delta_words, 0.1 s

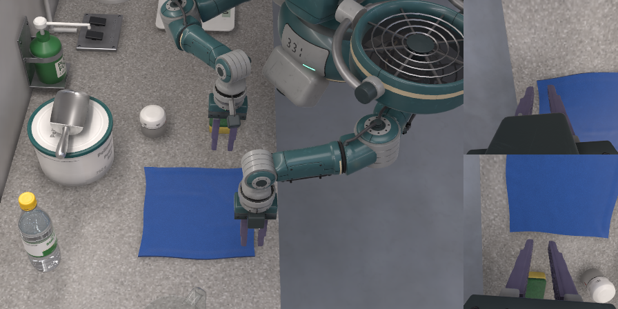R 13 1191 1045, -8 100 -4, -100 -8 -2, 25. L 76 1209 803, 0 100 0, -100 0 -1, 22. Camera 1278, 2 76 65, 100 -3 0

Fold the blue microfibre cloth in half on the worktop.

R right 52 down 17 away 5 tipaway 2 tipright 4 close 3
